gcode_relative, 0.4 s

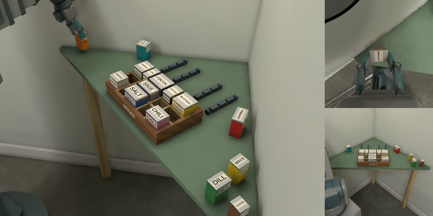R 287 547 91, 17 24 -96, 82 -57 0, 44. Camera 782 -543 711, -11 74 -66, 99 14 0

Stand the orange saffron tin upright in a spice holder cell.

G91 G1 X5.5 Y-31.9 Z52.9 A0.0 B0.0 C-1.7 S34.0
